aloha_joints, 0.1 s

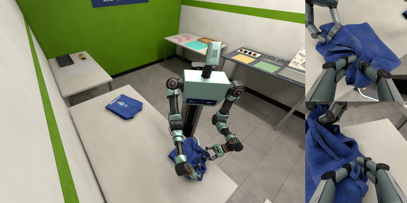R joints 40 -10 52 30 -104 -18, 549 -13 848, -28 57 -78, 87 48 4, 0, tips 0 -7 143, 12 7 145, -12 7 145. L joints 3 -7 112 39 -106 34, 430 47 887, 5 -70 -72, -95 -26 19, 0, tips 0 8 143, 12 -7 145, -12 -9 146. Torso joints 719. Base. Camera 989 -277 1895, -74 -9 -67, -12 99 0
[0.054, -0.122, 1.948, 0.682, -1.859, 0.593, 0.00, 0.000, 0.008, 0.143, 0.012, -0.007, 0.145, -0.012, -0.009, 0.146, 0.703, -0.172, 0.909, 0.526, -1.823, -0.315, 0.00, 0.000, -0.007, 0.143, 0.012, 0.007, 0.145, -0.012, 0.007, 0.145, 0.719, 0.000, 0.000, 0.000]

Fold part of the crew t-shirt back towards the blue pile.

[0.055, -0.121, 1.947, 0.682, -1.859, 0.593, 0.00, 0.000, -0.002, 0.139, 0.012, 0.000, 0.142, -0.012, -0.001, 0.142, 0.672, -0.167, 0.929, 0.533, -1.789, -0.349, 0.00, 0.000, 0.002, 0.139, 0.012, -0.001, 0.142, -0.012, 0.000, 0.142, 0.719, 0.000, 0.000, 0.000]
